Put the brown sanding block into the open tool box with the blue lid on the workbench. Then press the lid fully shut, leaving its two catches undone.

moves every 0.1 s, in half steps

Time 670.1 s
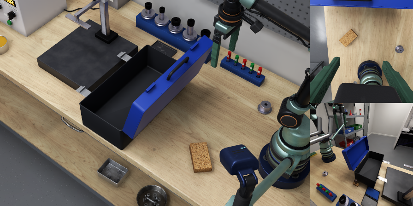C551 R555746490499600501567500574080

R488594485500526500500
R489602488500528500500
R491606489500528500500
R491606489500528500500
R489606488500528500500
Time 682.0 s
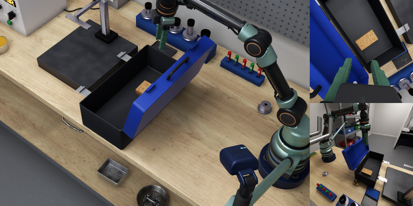C551 R510768531489599506477492597036

R536452457501464496500
R539460456501466496500
R539470456502466497500
R539476456503464499500
R538484458504464501500
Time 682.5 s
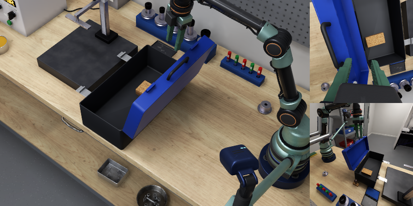C551 R521758519489599505443490582036

R537492460506464502500
R534498460505466503500
R532502463505470503500
R526502472505476503500
R519502479503482502500
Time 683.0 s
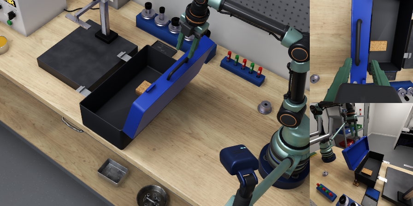C551 R530757510484599507424484562036

R509502487
R503502495500498500500
hold
hold
R496512502
R495526504
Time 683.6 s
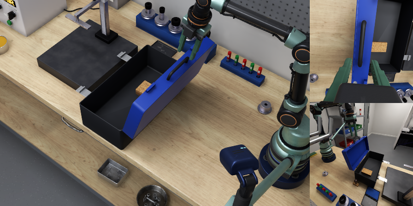C551 R530759509484598507422483561036

R496538502
R496542502
R496536502
R498526503
R499514502
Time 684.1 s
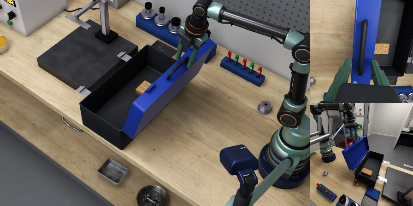C551 R529768510484599507422483561036

hold
R500502500
R500500500500500500473
R500500500
hold
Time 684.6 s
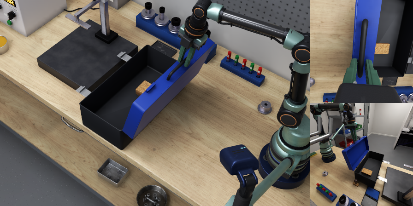C551 R529769510484598507422483561010

R500500500500500500497
hold
hold
R500500500500500500506
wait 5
R484494513501500503500
R465488527504500505500
R442484543506500509500
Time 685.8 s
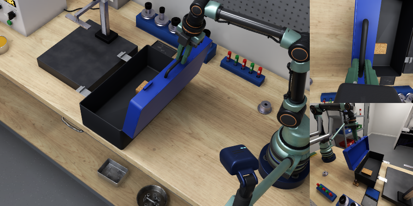C551 R526767512483598507422482560010

R427484555508500513500
R414492563508500513500
R407500567508500513500
R408512566510498514500
R409522564510498514500
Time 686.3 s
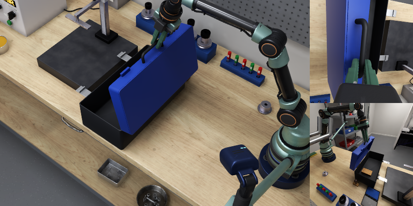C551 R506766527474596513425472559010

R410536562510498514500
R413548562510498514500
R419556559508498513500
R427562555509498511500
R434570552509498511500
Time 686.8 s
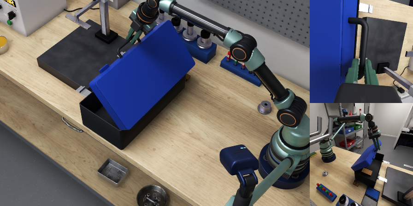C551 R482779545463590521429458556010

R438580550508498510500
R447584544508500510500
R457580536506500509500
R469566525506498506500
R479552517
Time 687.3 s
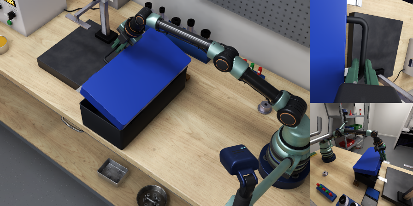C551 R469799555456586526433449554010

R485538512503498502500
R490526508
R495512504
R497502501502500501500
R499498502
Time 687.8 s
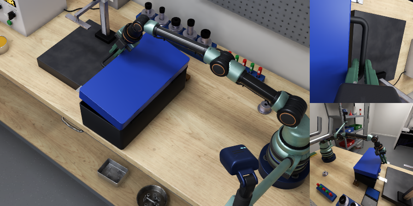C551 R467806557455585526433448553010

hold
R499496502502498501514
R499496502502498501505
hold
R499502497500500500500
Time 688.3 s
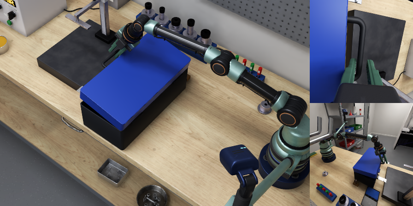C551 R467806557455585526433448553015

R500494500
R505484496
R511472491
R520466485499500497500
R529470481497500493500
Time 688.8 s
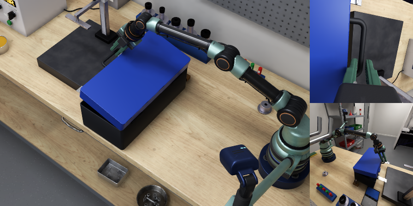C551 R470801555454585526433448553015

R537484474493500488500
R540502469491500484500
R534520475492500487500
R524534482493500488500
R514538490
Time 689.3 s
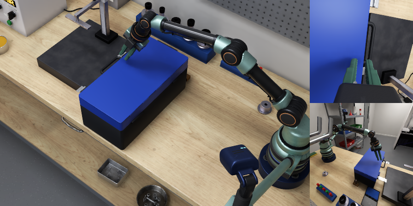C551 R478801550463590521428457555015

R505536496
R501528498
R501520498
R501512498
hold
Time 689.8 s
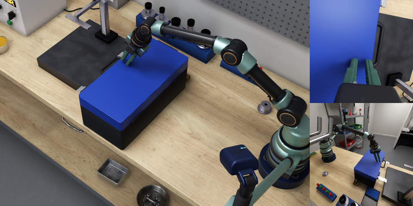C551 R479808549464591520428459555014

hold
R501496498498500499505
R505478496498500499526
R514454490499500497500
R524438485498500496531
R536432478498500496500
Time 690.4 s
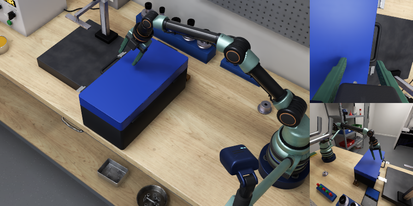C551 R481801547465592519427461556055

R546430475498500496511
R548436475496500495500
R544448477497500493500
R535462480496500495500
R524472485
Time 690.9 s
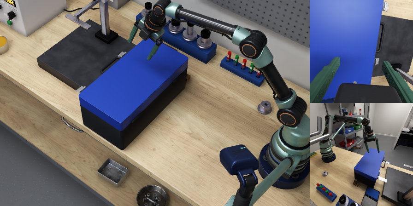C551 R493784540469594517425465557080

R513486492
R504496498498500499500
R500500500
hold
hold
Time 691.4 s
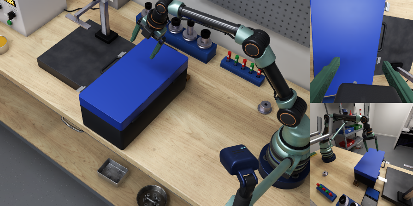C551 R495782539470594517425466557080

R500500500500500500500
hold
hold
hold
hold
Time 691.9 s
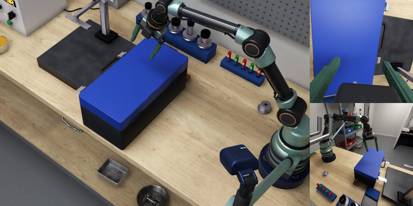C551 R495782539470594517425466557080

done
